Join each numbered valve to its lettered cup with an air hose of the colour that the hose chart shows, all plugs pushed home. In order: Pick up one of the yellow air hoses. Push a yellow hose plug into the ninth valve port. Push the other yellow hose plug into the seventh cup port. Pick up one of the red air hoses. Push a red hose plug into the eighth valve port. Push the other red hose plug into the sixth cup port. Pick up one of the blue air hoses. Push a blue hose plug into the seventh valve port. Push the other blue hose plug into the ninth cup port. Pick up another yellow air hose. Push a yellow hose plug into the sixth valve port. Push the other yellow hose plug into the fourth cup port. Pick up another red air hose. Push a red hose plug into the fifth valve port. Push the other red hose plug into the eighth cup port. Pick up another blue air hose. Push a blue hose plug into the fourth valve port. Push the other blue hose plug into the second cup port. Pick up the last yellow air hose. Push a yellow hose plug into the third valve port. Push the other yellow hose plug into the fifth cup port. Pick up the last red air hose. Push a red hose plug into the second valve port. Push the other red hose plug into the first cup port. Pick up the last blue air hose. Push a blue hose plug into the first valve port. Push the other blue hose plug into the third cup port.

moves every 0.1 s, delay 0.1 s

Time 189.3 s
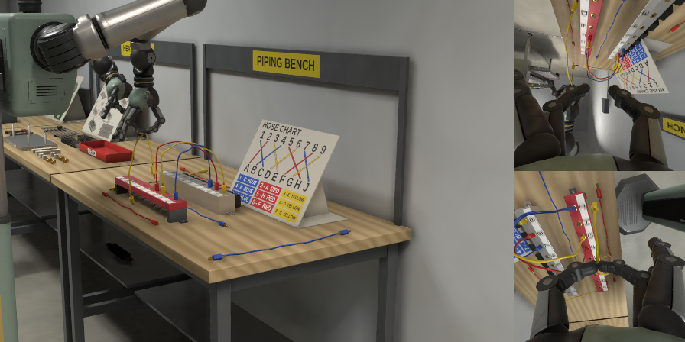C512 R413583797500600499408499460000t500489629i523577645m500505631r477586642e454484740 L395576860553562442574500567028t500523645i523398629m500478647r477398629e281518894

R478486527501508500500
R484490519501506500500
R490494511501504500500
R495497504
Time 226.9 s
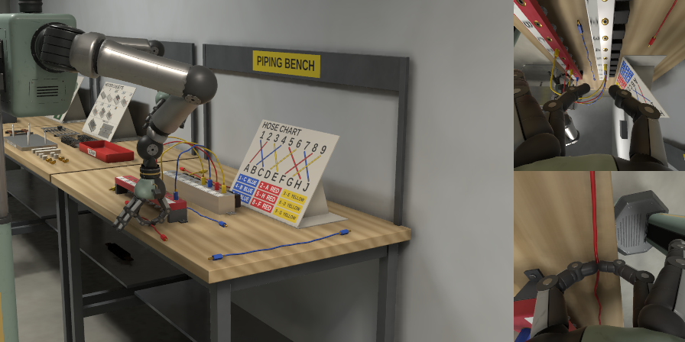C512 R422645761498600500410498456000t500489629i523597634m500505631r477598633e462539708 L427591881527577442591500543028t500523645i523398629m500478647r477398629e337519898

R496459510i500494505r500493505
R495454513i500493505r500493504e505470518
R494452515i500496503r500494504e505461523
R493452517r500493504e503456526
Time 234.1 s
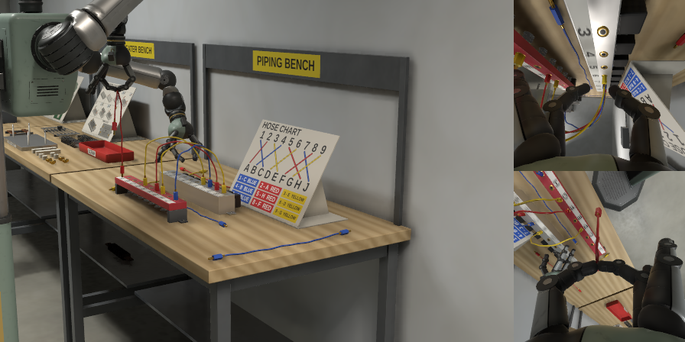C512 R387552828498600500400498493000t500489629i523589640m500505631r477578645e426465764 L440616860527577442591500543028t500523645i523398629m500478647r477398629e350534892

R494459503500512505500e489480487
R499461504500514505500e491484489
R502463506501515506500e497491491
R506467507501516507500
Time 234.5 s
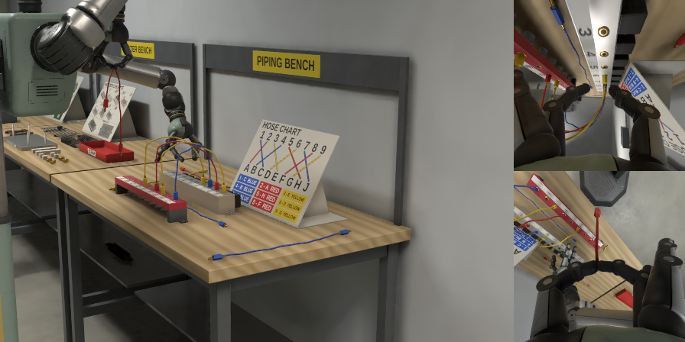C512 R385535830491600501401491513000t500489629i523589640m500504631r477578645e422456759 L440616860527577442590500543028t500523645i523398629m500478647r477398629e350533892

R511470508501516507500e502495490
R516474509502516507500e503494488
R520477509503516507500e509499489
R526482510504516508500e515506492
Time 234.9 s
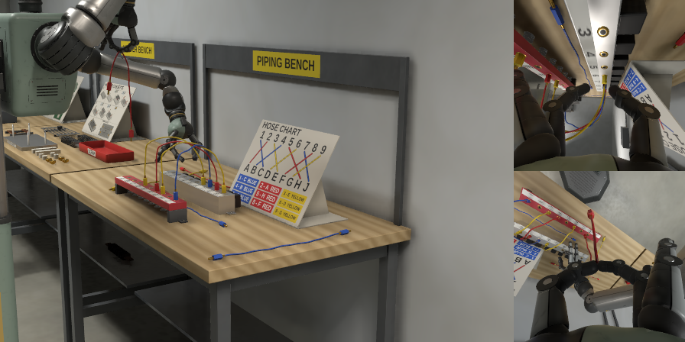C512 R391521835480598509410478538000t500489629i523589640m500504631r477578645e424453753 L440616860527577442590500543028t500523645i523398629m500478647r477398629e350533892

R531485511504516508500
R534488512505516508500
R535491512506516508500
R533495511506516507500
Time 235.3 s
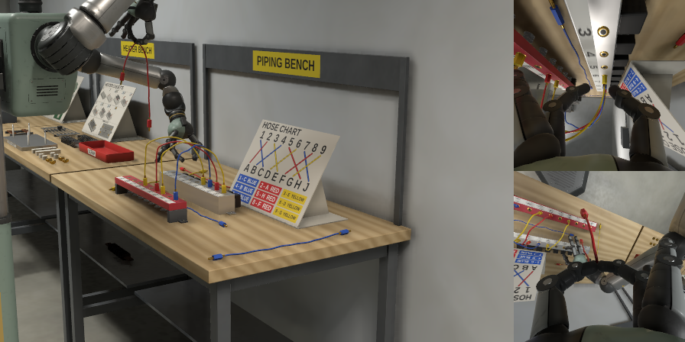C512 R404516841472594520424466555000t500489629i523589640m500504631r477578645e430457750 L440616860527577442590500543028t500523645i523398629m500478647r477398629e350533892

R530499509507516507500
R528504508508516507500t500505497
R527510506508516507500
R524515504508516506500
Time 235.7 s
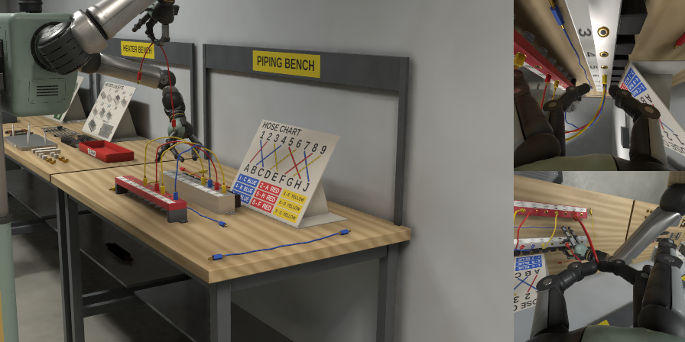C512 R417517846469588536443452567000t500489629i523589640m500504631r477578645e441465744 L440616860527577442590500543028t500523645i523398629m500478647r477398629e349533892

R521520502509516506500
R518525500510515505500
R516530499510515505500
R513534497509514504500
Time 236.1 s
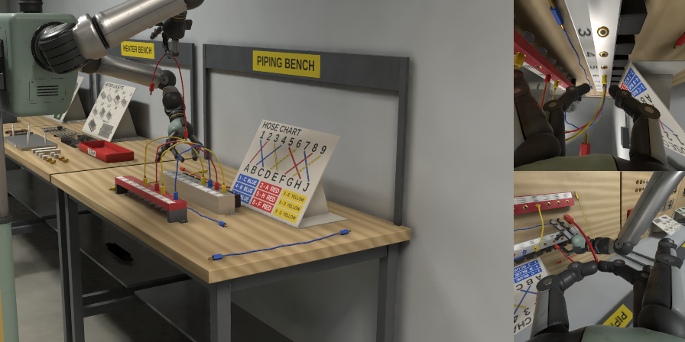C512 R427527848472579555464439571000t500489629i523589640m500504631r477578645e453479735 L440616860527577442590500543028t500523645i523398629m500478647r477398629e349533892

R510536496509513503500
R507536496508511502500
R506536496507509502500
R505532496506508502500e507527488
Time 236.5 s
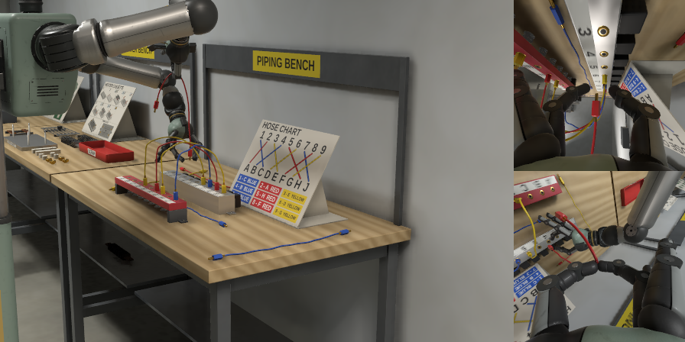C512 R432543848480571568480429568000t500489629i523589640m500504631r477578645e461495726 L440616860527577442590500543028t500523645i523398629m500478647r477398629e349533892

R504529496505507501500e505523490
R503523497504505500500e504520492
R501520498503504501500e503517494
R501515498502502500500
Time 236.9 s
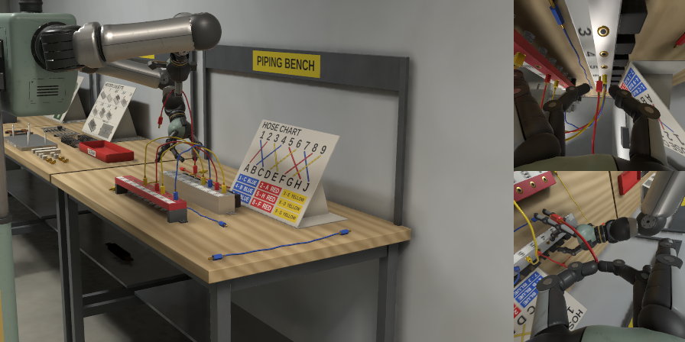C512 R434555847486565574488424564000t500489629i523589640m500504631r477578645e464505721 L440616860527577442590500543028t500523645i523398629m500478647r477398629e349533892

R500511498501501500500
R499507499
R499506499
R499504499
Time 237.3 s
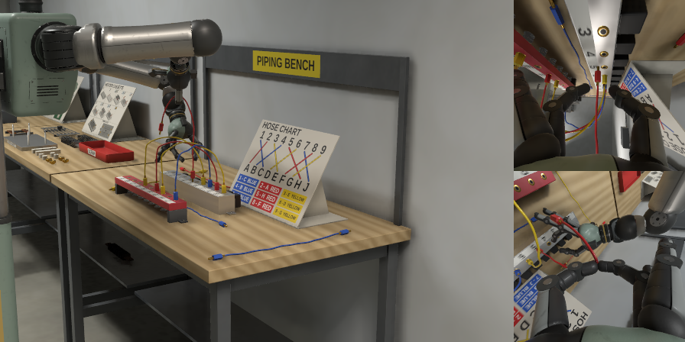C512 R434560847487564575489423563000t500489629i523589640m500504631r477578645e464510720 L440616860527577442590500543028t500523645i523398629m500478647r477398629e349533892

hold
R499500499
hold
hold
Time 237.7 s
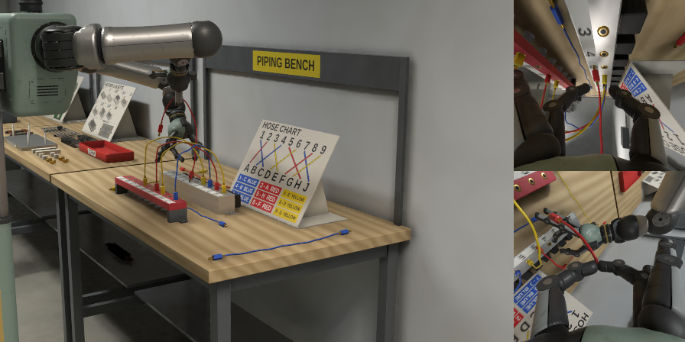C512 R434561847487564575489423563000t500489629i523589640m500504631r477578645e464510720 L440616860527577442590500543028t500523645i523398629m500478647r477398629e349533892

hold
hold
hold
hold
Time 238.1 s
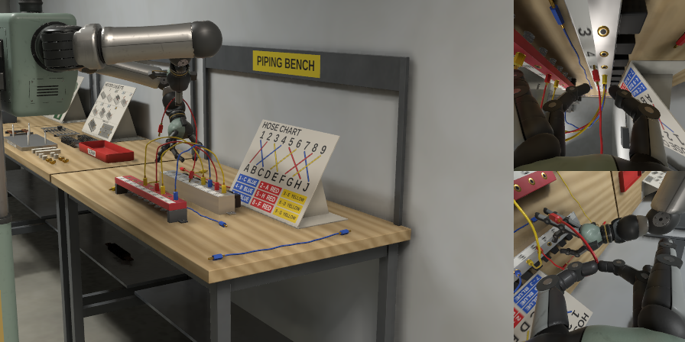C512 R434561847487564575489423563000t500489629i523589640m500504631r477578645e464510720 L440616860527577442590500543028t500523645i523398629m500478647r477398629e349533892

hold
hold
hold
hold
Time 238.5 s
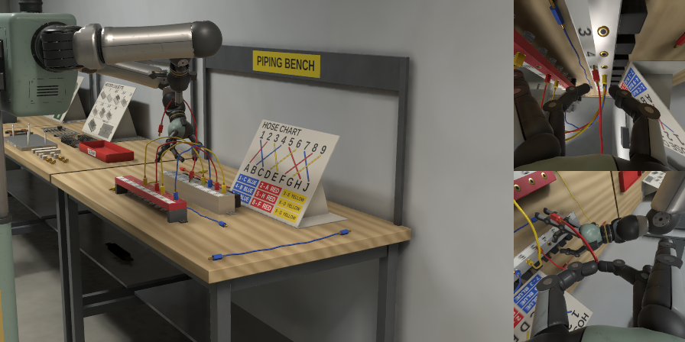C512 R434561847487564575489423563000t500489629i523589640m500504631r477578645e464510720 L440616860527577442590500543028t500523645i523398629m500478647r477398629e349533892

L500501496500498502500
L500503494501495505500
L501506490501492508500
L502507487501490511500
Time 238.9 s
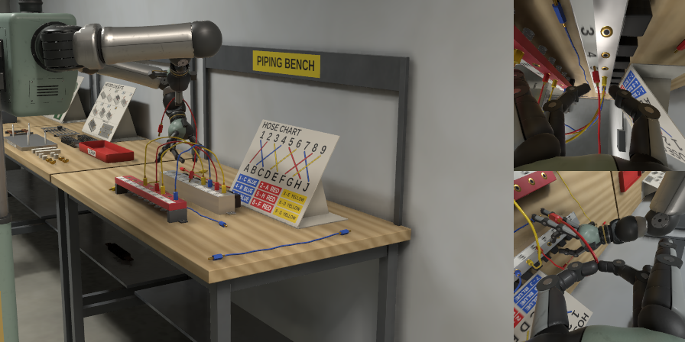C512 R434561847487564575489423563000t500489629i523589640m500504631r477578645e464510720 L441617858526579444587506549028t500523645i523398629m500478647r477398629e351534891

L502508486502489512500
L502508487502488512500
L502509487502490510500
L502508489501493507500
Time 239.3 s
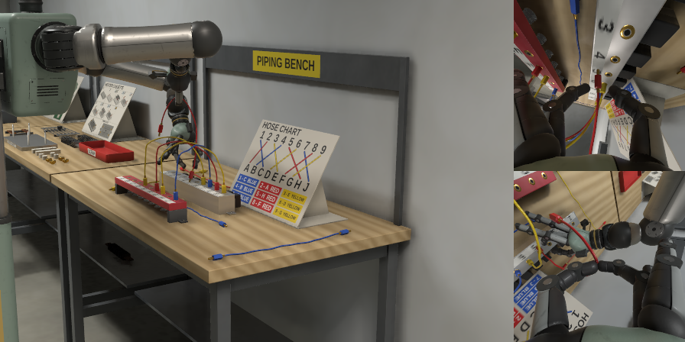C512 R434561847487564575489423563000t500489629i523589640m500504631r477578645e464510720 L442621854521584449577518561028t500523645i523398629m500478647r477398629e355536889

L503508489501496504500
L504508491t500498500m500502500
L504506492t500495500m500505500
L502504494m500505500
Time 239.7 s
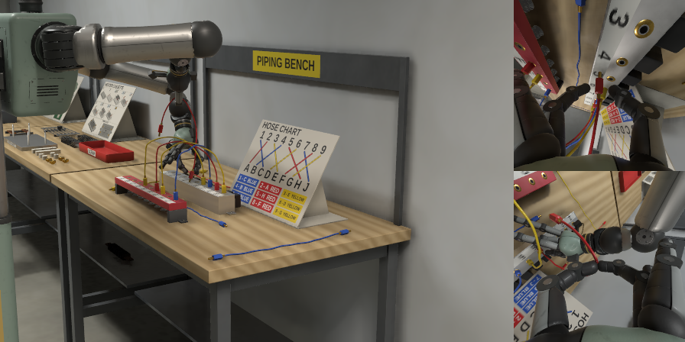C512 R434561847487564575489423563000t500489629i523589640m500504631r477578645e464510720 L444625850519585452573521566026t500523645i523398629m500479647r477398629e359538886

Lt500495500m500505500
Lt500495500m500505500
Lt500495500m500505500
Lt500495498i500501501m500508497r500501501
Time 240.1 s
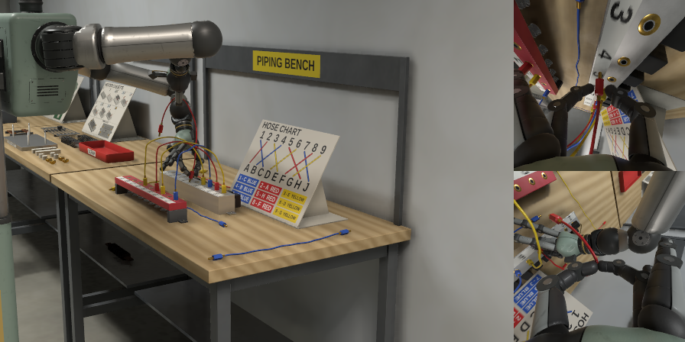C512 R434561847487564575489423563000t500489629i523589640m500504631r477578645e464510720 L444626849519585452573521565014t500517645i523398629m500485647r477398629e360539885

Lt500499500i500500499m500501500r500499500
Lt500494498i500501500m500509497r500501501
Lt500485494i500504503m500523489r500504503
Lt500476487i500505504m500535478r500506505
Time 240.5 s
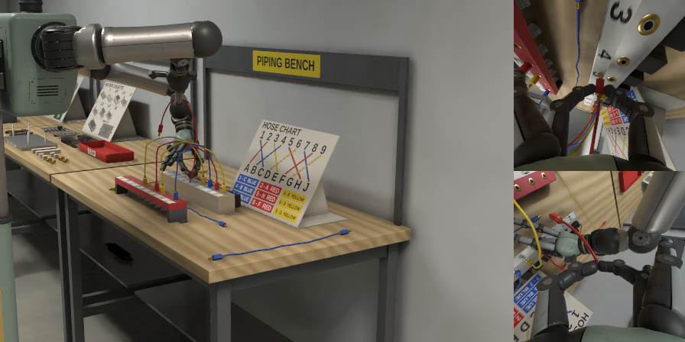C512 R434561847487564575489423563000t500489629i523589640m500504631r477578645e464510720 L444626849519585452573521565009t500515645i523399630m500488646r477399630e360539885

Lt500475486i500506505m500536476r500507505
R499498499 Li500506505r500505504
R500498499 L500497499t500476487i500507505m500536477r500503502
R501498499 L500495499499501498500i500507504r500501501
